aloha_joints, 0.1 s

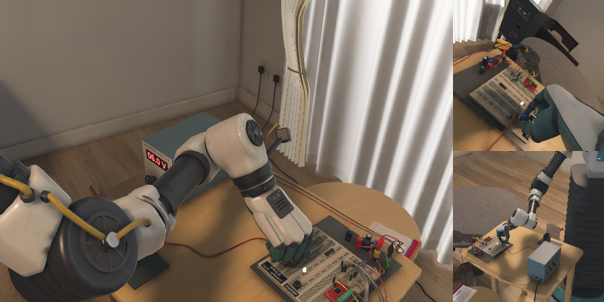R joints 3 34 77 0 -97 113, 307 -573 40, 0 0 -100, -51 -86 0, 4, tips 15 33 124, 16 59 125, 6 45 63, -10 42 56, -22 42 51. Torso joints 415. Camera -202 -582 594, 81 18 -56, 23 -97 1
[0.058, 0.593, 1.347, 0.002, -1.699, 1.979, 0.04, 0.015, 0.033, 0.124, 0.016, 0.059, 0.125, 0.006, 0.045, 0.063, -0.010, 0.042, 0.056, -0.022, 0.042, 0.051, 0.415]

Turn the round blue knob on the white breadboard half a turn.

[0.163, 0.573, 1.232, 0.021, -1.800, 2.122, 0.00, 0.016, 0.046, 0.120, 0.017, 0.049, 0.121, 0.006, 0.044, 0.063, -0.010, 0.042, 0.057, -0.021, 0.041, 0.052, 0.416]
